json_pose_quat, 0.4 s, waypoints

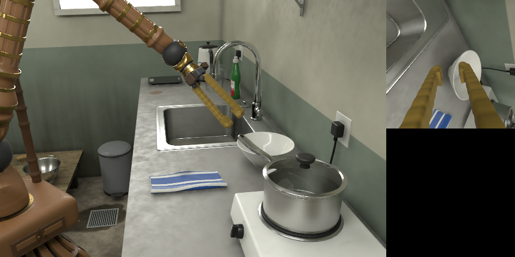R 685 589 131, 72 14 -68, 67 13 73, 40. Camera 1326 -423 578, -59 72 -38, 78 62 -3
{"arm": {"position": [0.685, 0.589, 0.131], "rotation": [0.255, 0.585, 0.706, 0.307], "gripper": 0.040}}

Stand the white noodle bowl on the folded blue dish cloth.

{"arm": {"position": [0.713, 0.525, 0.131]}}
